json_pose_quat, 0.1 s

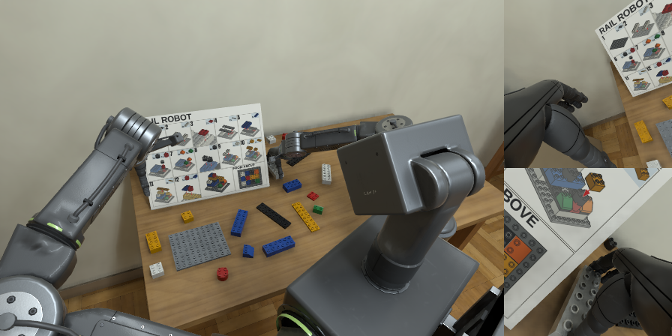R 615 -347 33, 3 -1 -100, 95 -30 3, 81, tips 13 -20 99, 17 90 104, 4 87 105, -11 83 102, -24 85 87. L 540 176 316, 0 0 -100, -100 0 0, 81, tips 13 10 103, 18 -89 104, 3 -90 105, -11 -90 102, -24 -88 86. Base. Camera 0 328 789, 56 -52 -64, -65 -76 4
{"right": {"position": [0.615, -0.347, 0.033], "rotation": [0.013, 0.805, 0.593, 0.009], "gripper": 0.081, "thumb": [0.013, -0.020, 0.099], "index": [0.017, 0.090, 0.104], "middle": [0.004, 0.087, 0.105], "ring": [-0.011, 0.083, 0.102], "little": [-0.024, 0.085, 0.087]}, "left": {"position": [0.540, 0.176, 0.316], "rotation": [0.000, 0.707, -0.707, -0.001], "gripper": 0.081, "thumb": [0.013, 0.010, 0.103], "index": [0.018, -0.089, 0.104], "middle": [0.003, -0.090, 0.105], "ring": [-0.011, -0.090, 0.102], "little": [-0.024, -0.088, 0.086]}, "base": [0.000, 0.000, 0.000]}

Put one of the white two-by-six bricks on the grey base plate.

{"right": {"position": [0.614, -0.348, 0.052], "rotation": [0.013, 0.805, 0.593, 0.008], "gripper": 0.078, "thumb": [0.013, -0.007, 0.104], "index": [0.017, 0.084, 0.106], "middle": [0.004, 0.085, 0.106], "little": [-0.024, 0.084, 0.088]}}
